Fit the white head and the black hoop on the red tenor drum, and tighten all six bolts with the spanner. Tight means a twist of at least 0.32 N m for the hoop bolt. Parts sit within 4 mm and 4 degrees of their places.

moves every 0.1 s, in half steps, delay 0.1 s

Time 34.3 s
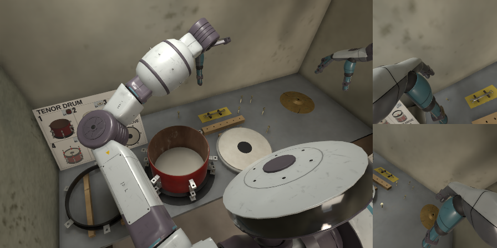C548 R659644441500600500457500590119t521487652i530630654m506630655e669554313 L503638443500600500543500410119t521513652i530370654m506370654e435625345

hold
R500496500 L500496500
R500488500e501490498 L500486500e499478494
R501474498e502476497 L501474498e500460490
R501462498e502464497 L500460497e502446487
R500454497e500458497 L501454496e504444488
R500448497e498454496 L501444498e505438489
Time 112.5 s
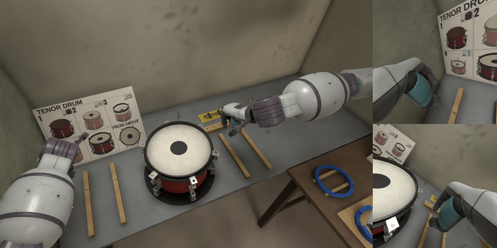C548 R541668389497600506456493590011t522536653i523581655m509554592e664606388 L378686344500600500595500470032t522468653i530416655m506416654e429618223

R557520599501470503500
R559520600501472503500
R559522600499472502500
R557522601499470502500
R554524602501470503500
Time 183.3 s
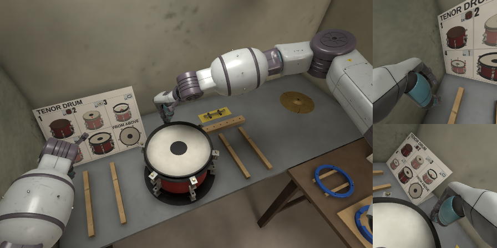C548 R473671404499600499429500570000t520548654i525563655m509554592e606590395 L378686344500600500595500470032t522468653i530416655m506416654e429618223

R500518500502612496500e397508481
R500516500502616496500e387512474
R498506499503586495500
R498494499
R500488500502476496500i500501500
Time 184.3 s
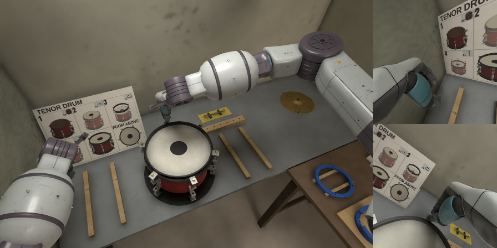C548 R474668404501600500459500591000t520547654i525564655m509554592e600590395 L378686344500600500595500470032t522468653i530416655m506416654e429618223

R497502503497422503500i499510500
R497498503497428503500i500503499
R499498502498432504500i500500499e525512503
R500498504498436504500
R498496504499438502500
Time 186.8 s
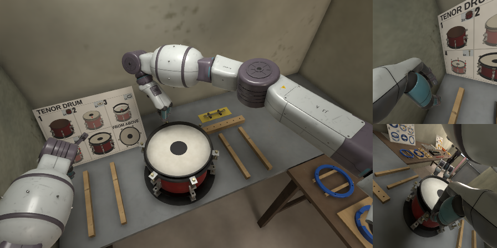C548 R472666400500600500562500422000t521549653i525564655m509554583e550601374 L378686344500600500595500470032t522468653i530416655m506416654e429618223

Rt501506498i501494498m500501501
R505508503t501509497i501491497m500500501
R513522510t501506498i501495498m500500501
R516532514500504500500t501503499i500499500m500499503
R509532509500510500500t501504499i500499500m500499505
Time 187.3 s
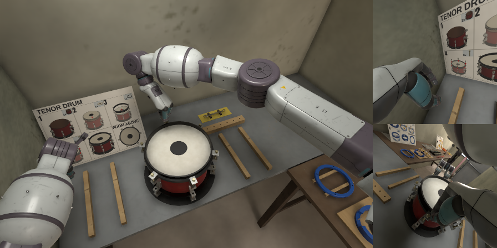C548 R473668401500600500562500422000t521548653i525563655m509555583e550602375 L378686344500600500595500470032t522468653i530416655m506416654e429617223

R503522503500536500500t501506499i500498500m500500506
R499518502502578501500t502512497i502489496m500500501e556512537
R499518502500608500500t501509497i501492497e597510556
R500516504499620502500e627508568
R499516506497620503500m500500499e647506564
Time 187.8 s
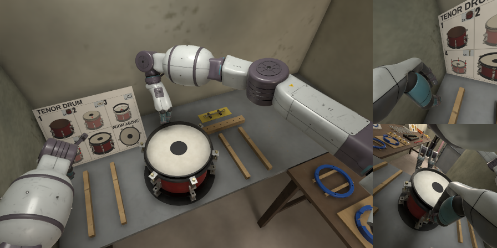C548 R474671402501600502519502402000t520547654i526561654m509554587e561604382 L378686344500600500595500470032t522468653i530416655m506416654e429617223

R499516506497618505500t502510498e650498557
R500516504497612505500e643492544
R500516504497602505500e623482531
R500516504497594505500e601474520
R500516504498582504500t502511497e578466512
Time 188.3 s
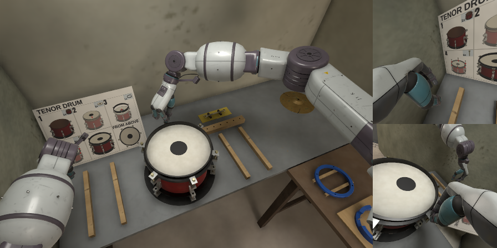C548 R473671403502600501426502432000t520545654i526560653m509554586e594600394 L378686344500600500595500470032t522468653i530416655m506416654e429617223

R501516503498570504500e555458506
R501516503500562504500
R501516503501560503500
R502516501499556502500
R499516502500552500500e494432489
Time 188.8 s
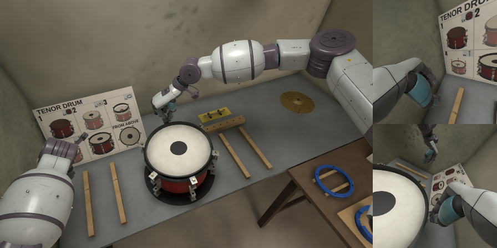C548 R473671403500600500401500490000t520545654i526559653m509554586e607587395 L378686344500600500595500470032t522468653i530416655m506416654e429617223

R499516502500552500500e487448490
R500516500501550498500e497484497
R500516500503552499500e503518503
R502516501502560501500e505546509
R499516502502568501500e499570511
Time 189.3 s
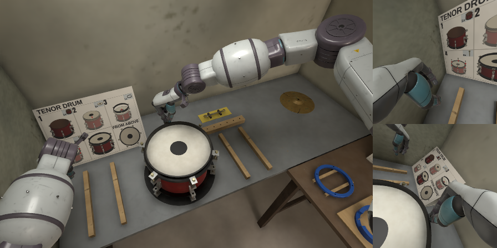C548 R473671403500600499405501531000t520545654i526559653m509554586e606579394 L378686344500600500595500470032t522468653i530416655m506416654e429617223

R499516502501574498500e483574508
R499516502501586498500
R500516500501600498500
R500514500503610499500e400506482
R498512499503616497500e382506474
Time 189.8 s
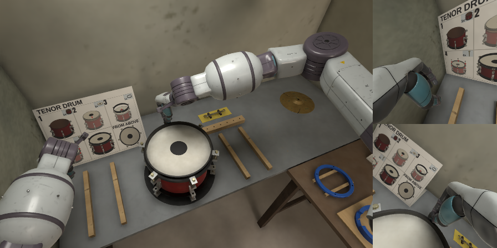C548 R474671404499600498445501584000t519546654i526557653m509554586e599591395 L378686344500600500595500470032t522468653i530416655m506416654e429617223

R497506497502594496500e397506474
R497494497502550496500t505504499i499507502m500500502
R499486497502490496500m500500504
R498484499503430497500t505503500m500500505e559484514
R502486501503396499500t504503500i499506502e600486522
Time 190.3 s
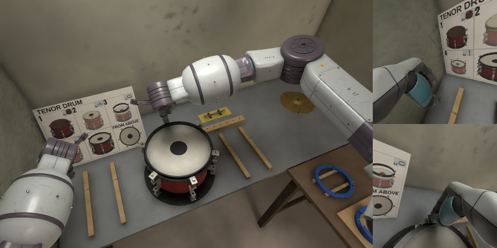C548 R474670404499600499513501599000t517546654i526560654m509554587e585591391 L378687344500600500595500470032t522468653i530416655m506416654e429618223

R505492503500388500500t504500500i498511503m500500502e607496521
R503496504499396502500t504496499i499509500m500500502e596504516
R498500504498410504500t502494499i498512501e573496510
R496500503498420504500i499510500
R499498502497426503500i499506500e538504504
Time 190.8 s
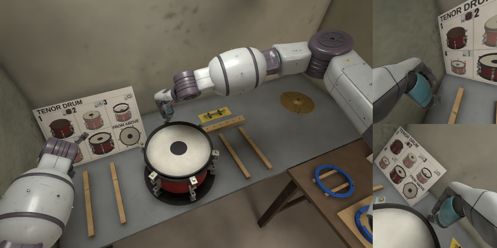C548 R474668404501600501427500568000t522544653i525569655m509554592e606588395 L378686344500600500595500470032t522468653i530416655m506416654e429617223

R499496502497432503500
R498496504498436504500
R496500503499438502500
R496500503497438501500t500501500i500499500
R495498502497436501500t500504500i501496500e486560502
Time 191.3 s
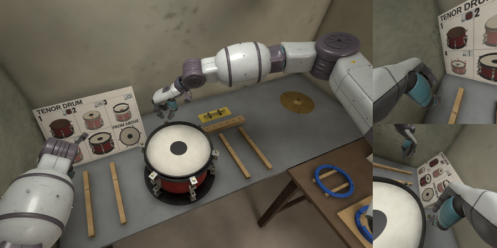C548 R474668404501600501402500519003t521541653i524575655m509554593e611592396 L378686344500600500595500470032t522468653i530416655m506416654e429618223

R496500500497434501500i501495500
R496502498497432501500t500504500i501495500
R495498497498426499500t500504500i500495500
R495498497498416499500t500504500i500495500e420532487
R491500496498408499500t500504500i501495500
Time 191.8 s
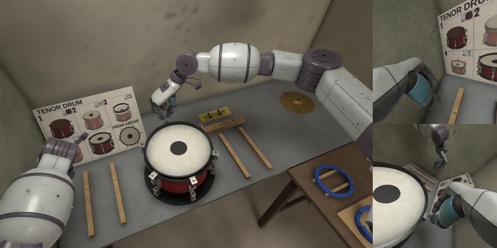C548 R473667405500600501411500455000t522546653i525570655m509554593e604605396 L378686344500600500595500470032t522468653i530416655m506416654e429617223

R492500494499400497500t500504500
R493500492499392497500t500502500i500498500e357504458
R494498489501384498500t500504499i500494499e346488448
R495496487502380496500t500508497i501490497m500500497e343482434
R498496486503390495500t501512496i502486496m500499496e366484433
